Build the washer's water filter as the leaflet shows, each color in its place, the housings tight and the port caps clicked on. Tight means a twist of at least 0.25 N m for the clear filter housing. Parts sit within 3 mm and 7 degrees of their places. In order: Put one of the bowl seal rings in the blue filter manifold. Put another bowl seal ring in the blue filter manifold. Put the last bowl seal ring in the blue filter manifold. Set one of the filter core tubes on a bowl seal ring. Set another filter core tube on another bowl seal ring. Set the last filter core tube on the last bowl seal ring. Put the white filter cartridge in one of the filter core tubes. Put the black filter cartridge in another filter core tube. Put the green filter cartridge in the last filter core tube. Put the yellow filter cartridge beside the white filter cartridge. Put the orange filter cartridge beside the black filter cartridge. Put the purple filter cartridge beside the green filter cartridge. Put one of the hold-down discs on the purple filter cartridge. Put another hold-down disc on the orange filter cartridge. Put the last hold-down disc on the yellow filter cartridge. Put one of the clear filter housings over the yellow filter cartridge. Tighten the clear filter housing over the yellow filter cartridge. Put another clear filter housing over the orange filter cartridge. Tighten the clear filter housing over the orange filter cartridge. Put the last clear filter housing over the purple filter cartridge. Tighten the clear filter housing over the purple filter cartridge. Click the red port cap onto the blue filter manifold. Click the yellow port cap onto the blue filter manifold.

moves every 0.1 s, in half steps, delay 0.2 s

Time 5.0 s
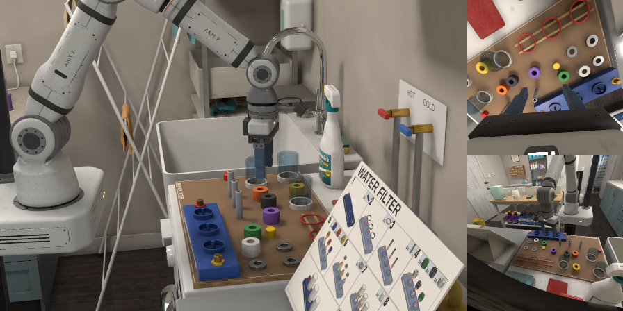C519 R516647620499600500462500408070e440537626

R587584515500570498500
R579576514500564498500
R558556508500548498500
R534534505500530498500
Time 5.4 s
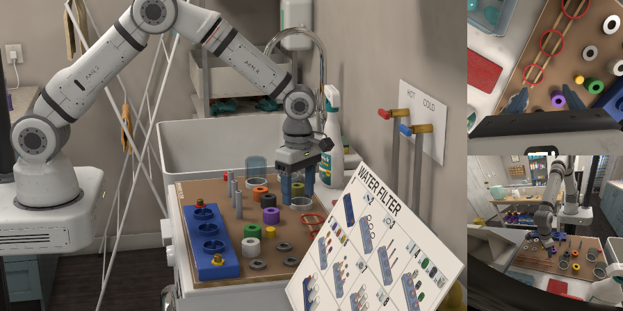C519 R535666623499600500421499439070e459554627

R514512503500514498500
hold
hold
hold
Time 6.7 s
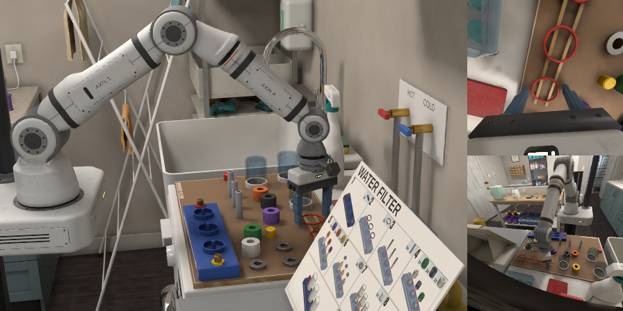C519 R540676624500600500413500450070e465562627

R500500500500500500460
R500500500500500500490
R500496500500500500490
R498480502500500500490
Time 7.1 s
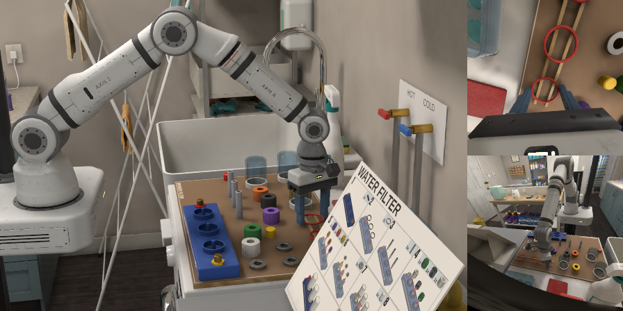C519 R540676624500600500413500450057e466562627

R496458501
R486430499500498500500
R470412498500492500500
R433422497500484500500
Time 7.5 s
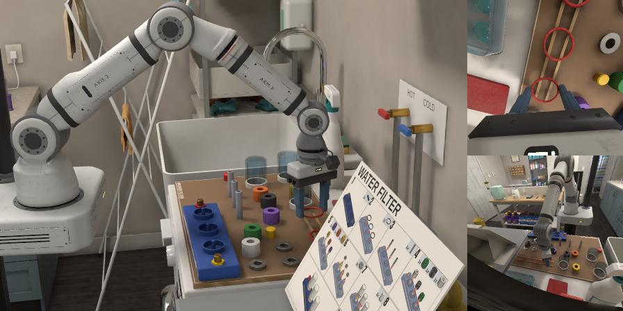C519 R539667624500600500414500450057e462556627

R401446496500474500500
R383472495496464499500
R375492493495458497500
R371500494495454497500
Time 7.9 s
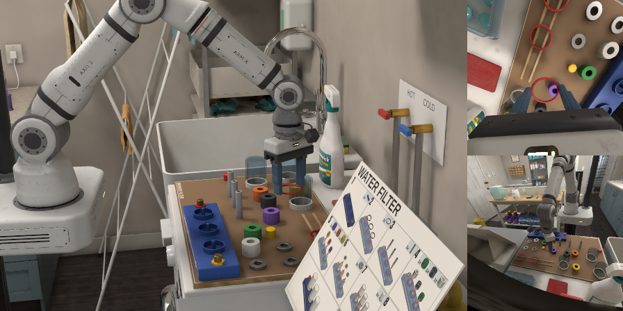C519 R520655623501600499424500435057e445540628

R371500494495452495500
R370500496495456495500
R376506495497462495500
R399522496497472495500
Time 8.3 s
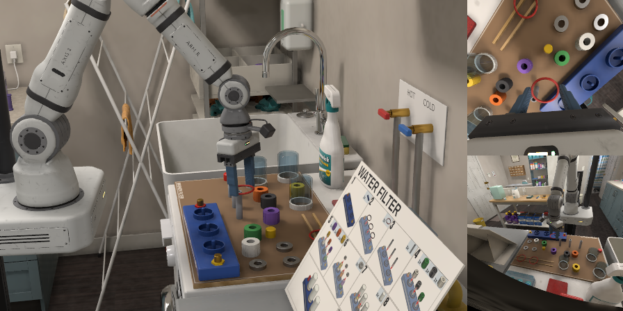C519 R491655622507600496451500413057e425528628

R427538496497482495500
R464542499497490495500
R488534500
R498524500
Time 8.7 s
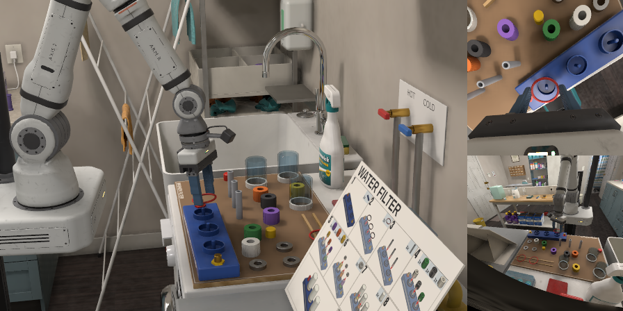C519 R475662621512599496465500406057e419525628

R500514498500500498500
hold
hold
hold
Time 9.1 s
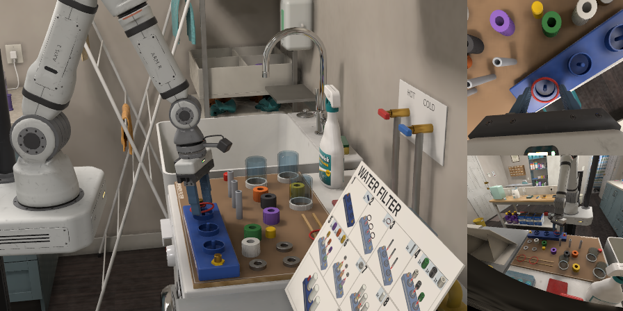C519 R475665621513599496466500406057e422526627

R500504500
R500508502
R502508500
R504504499
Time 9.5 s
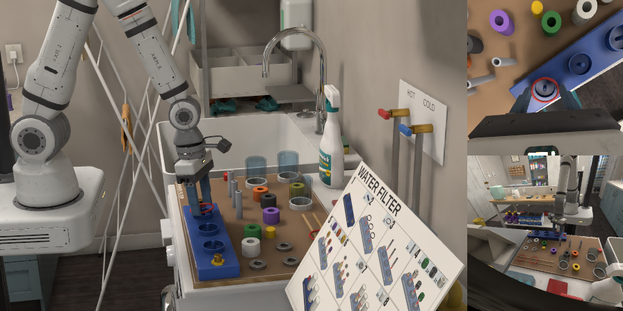C519 R475666621513599496465500406057e423527627

R507502497500500502500
R504504499501500504500
R502508500503500507500
R500510498504500511500
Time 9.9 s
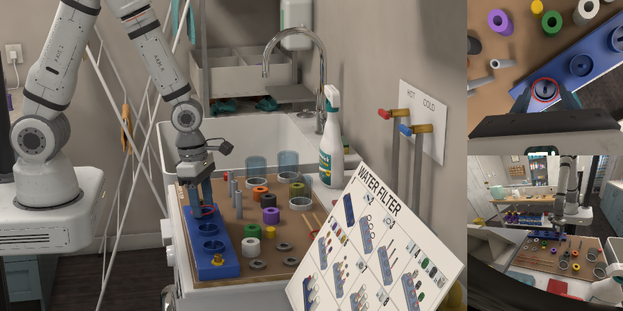C519 R476667621511599496466500406057e424528627

R500510500505500513500
R500508500505500513500
R498508500
R498504500502500502500
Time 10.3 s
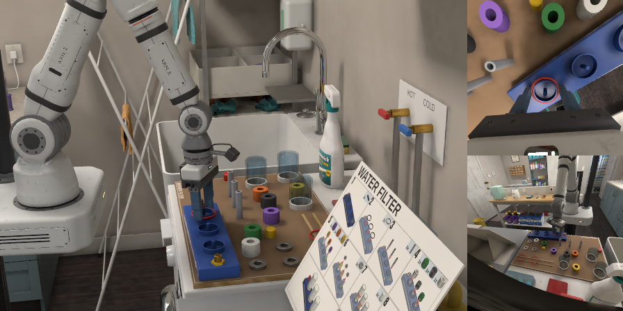C519 R476669621502600499466500406057e429530626

hold
hold
R500500500500500502514
R500500500500500502511
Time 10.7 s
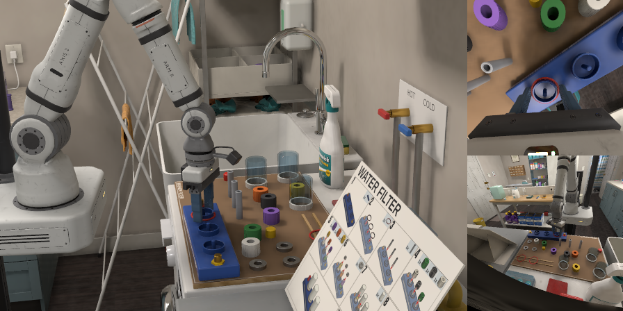C519 R475670621501600500466500406057e430530626

hold
hold
R500498500
R500482500
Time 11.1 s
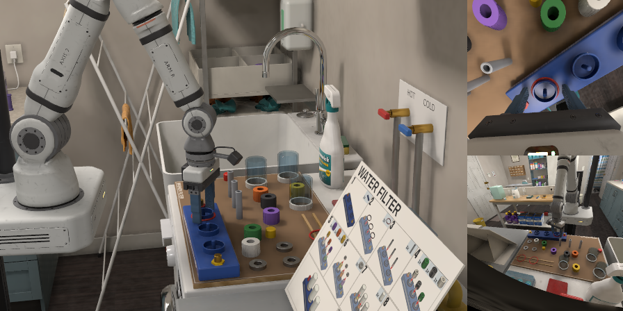C519 R475670621500600500466500406068e430530626

R504462499500502500500
R526446491500506500500
R557442483500510500505
R589460475500518500500
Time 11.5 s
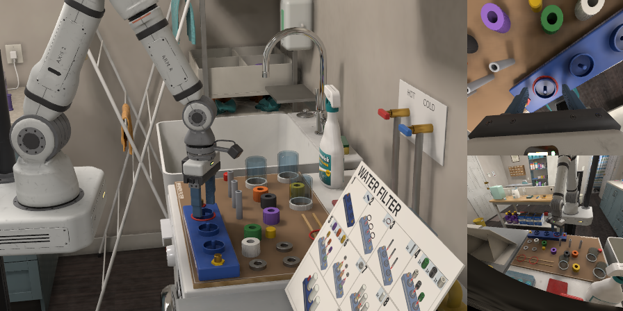C519 R478663620500600500464500407068e425528626

R612484470500526500500
R626498464500534500500
R628500461500540500497
R628504463498542500500
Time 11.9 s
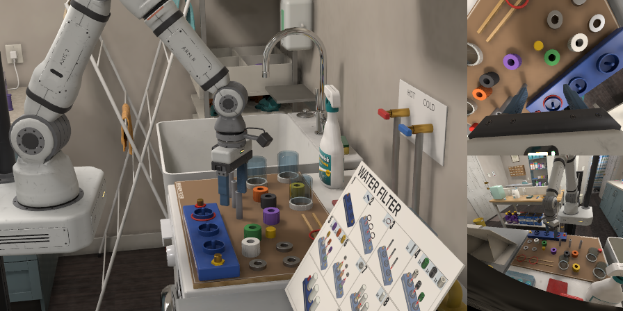C519 R500657614500600500447500415073e435533623

R628514465498542498500
R626538464500536498500
R619556465500528498500
R593556474500520498500
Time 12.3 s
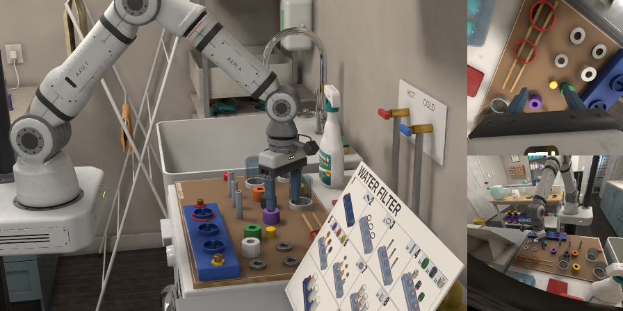C519 R528661606499600500424499435070e454549619

R560542484498512498500
R530520492498506498500
hold
hold
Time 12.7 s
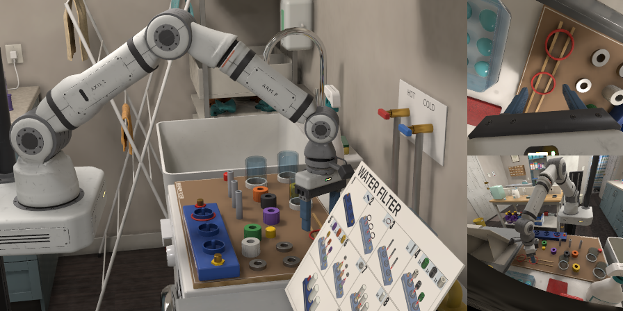C519 R543670602499600500418499443070e465563616

hold
hold
R500510500
R500520500
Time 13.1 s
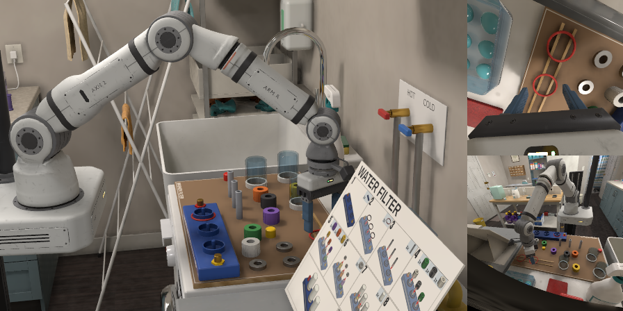C519 R543670602500600499418500443070e465563616

R498524502
R498522502
R500516500
R500510500500500500460
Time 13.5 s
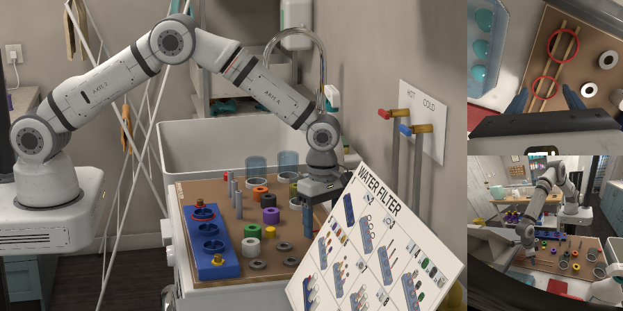C519 R543674602500600499418500443070e466565616

R500502500500500500460
R500500500500500500460
R500500500500500500460
R500500500500500500490
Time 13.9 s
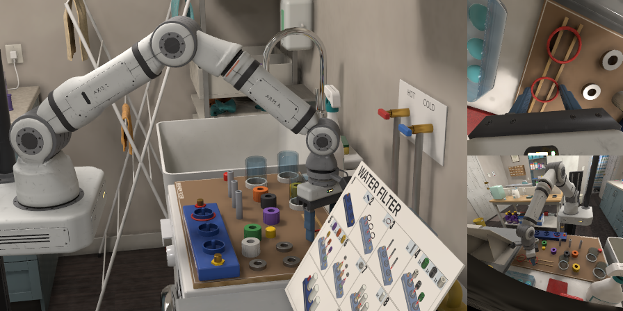C519 R543676602500600499418500443057e467566616

R500498500500500500490
R500496500500500500490
R500482500
R494464501500498500500
R473438501500494500500
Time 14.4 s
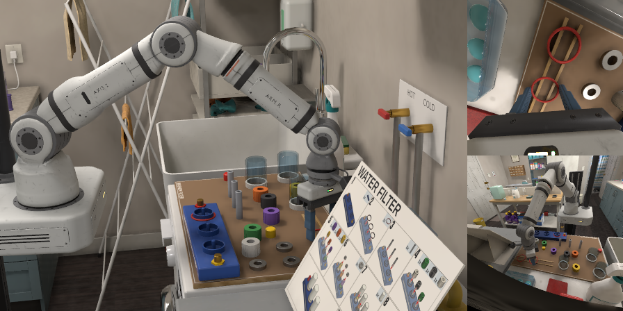C519 R543674602500600499418500443057e466565616

R449426500500490500500
R417440497500484500500
R391468496500476500500
R380488496498466500500
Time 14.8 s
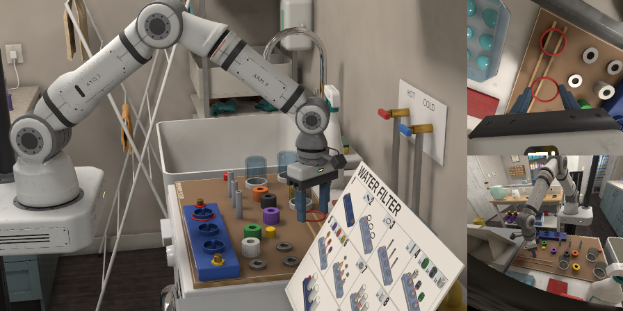C519 R532661602501600499422500437057e456551617

R376496495496460497500
R376500495496458497500
R379500494495460495500
R381498494495466495500
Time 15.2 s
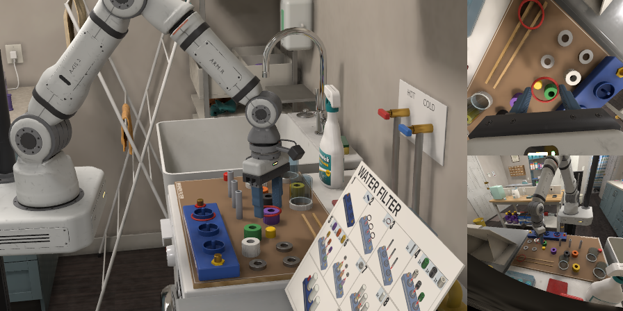C519 R506660601504600498443500418057e439537618

R384500497497472495500
R407504497497478495500
R435512497497486495500
R468520498497494495500
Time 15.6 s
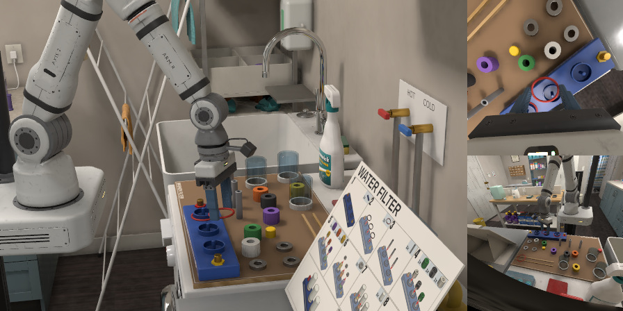C519 R482660600509599496463500407057e423528619

R490522498499498496500
R500518500
R500514500
hold
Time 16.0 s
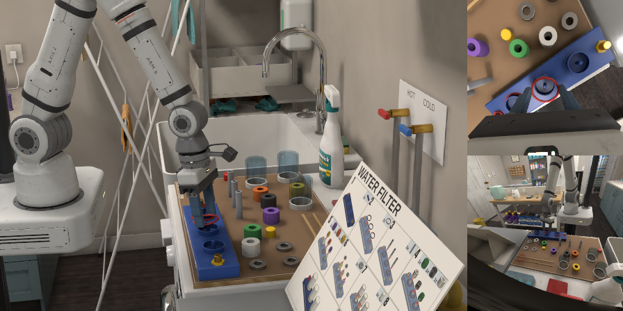C519 R478664600512599496465500406057e423528618

hold
R500500500
hold
hold
R502504500
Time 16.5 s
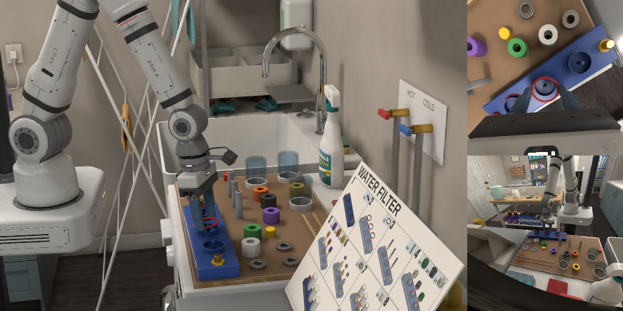C519 R478665600512599496465500406057e424528618

R502508500
R504508499
R507506497
R507504497
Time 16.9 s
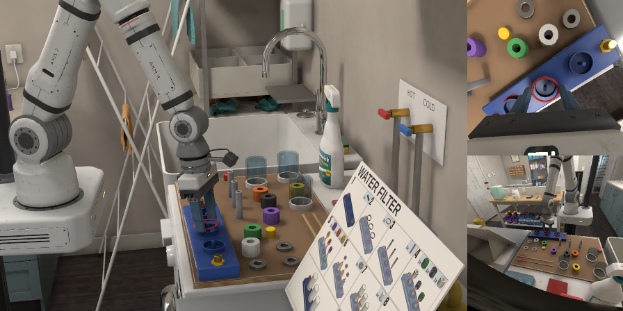C519 R478667600512599496465500406057e425529617

R504504499502500502500
R502506498503500507500
R502508500504500511500
R500510500504500513500
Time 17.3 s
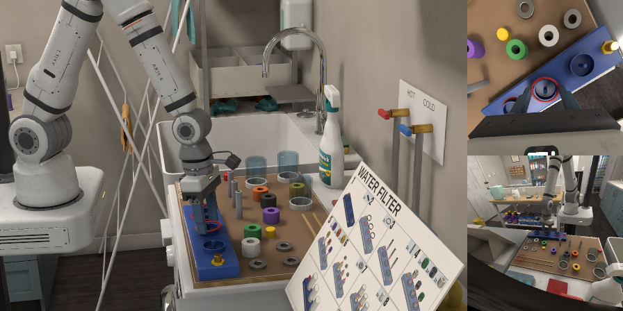C519 R479668599509600497465500406057e427530616

R500512500504500511500
R500510500504500509500
hold
hold
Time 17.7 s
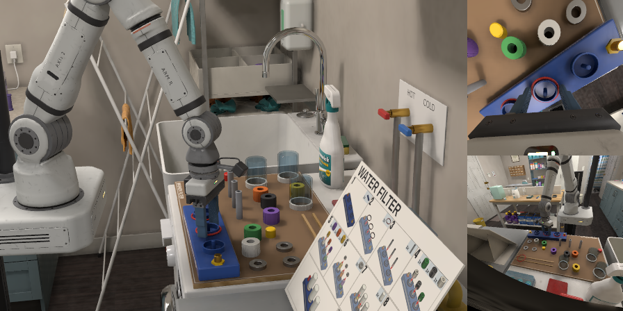C519 R479670599500600500465500406057e432533615

hold
R500500500500500500514
R500500500500500500511
hold
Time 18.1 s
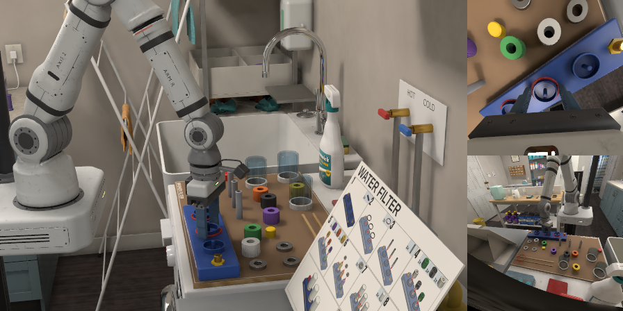C519 R479670599500600500465500406057e432533615

hold
R500490500
R500470500
R513452495500504500500
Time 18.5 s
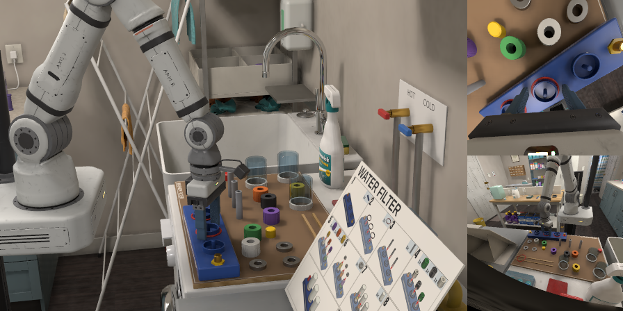C519 R479669599500600500465500406068e431532615

R541442488500508500500
R576448479500516500500
R604472470500524500505
R621494465500532500500
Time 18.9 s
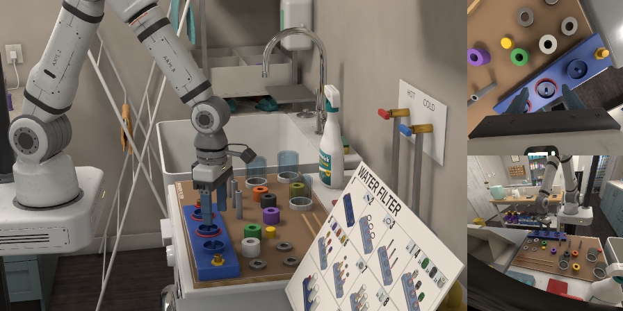C519 R488658597500600500459500409068e428531616

R630502463500540500500
R628504465500544500497
R626508464500544498500
R626522464498540498500
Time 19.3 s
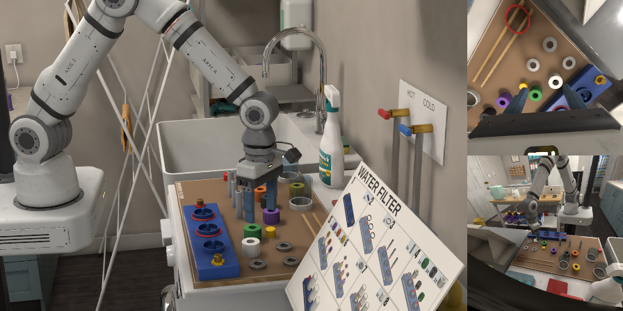C519 R515657589499600500435500424073e445542611

R626546464498534498500
R610558469500526498500
R578550477500518498500
R544530484498510498500
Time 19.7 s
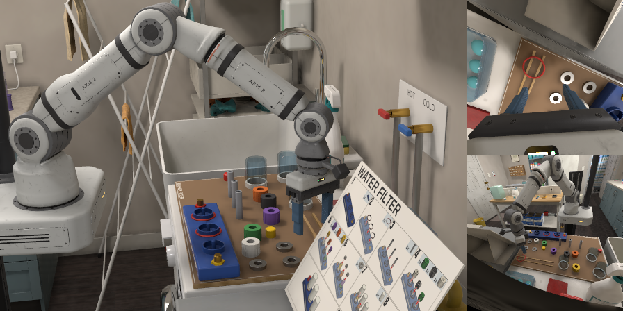C519 R541665582499600500418499443070e463563606

R518512493
R504504499
hold
hold
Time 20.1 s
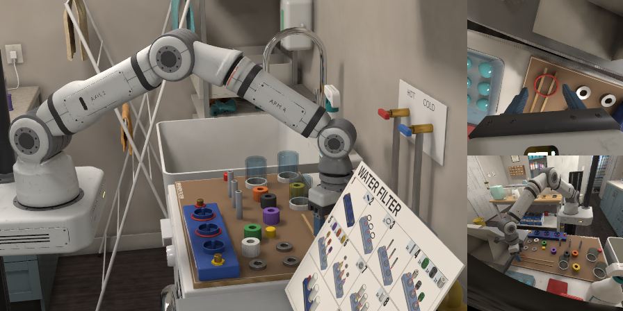C519 R547670580500600499415500447070e467571605

R496510501
R494520501
R494524501
R496522499
R500516500
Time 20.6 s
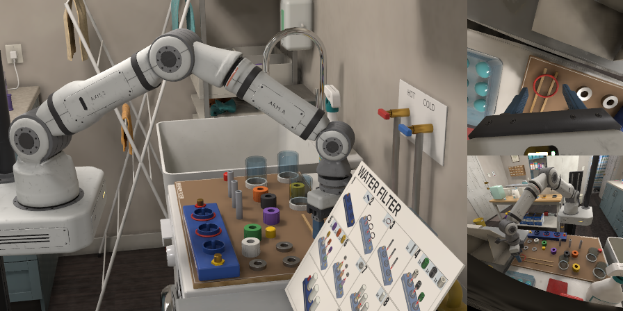C519 R546672580500600499416500447070e467571605

R500510500500500500460
R500504500500500500460
R500502500500500500460
R500500500500500500460
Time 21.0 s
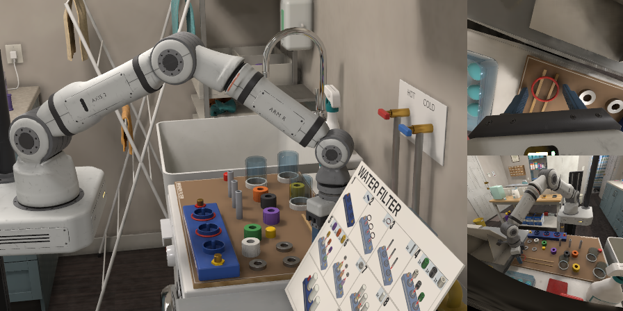C519 R546676580500600499416500446070e468572604

R498500500500500500460
R498500500500500500490
R500496500500500500490
R500482500500500500490
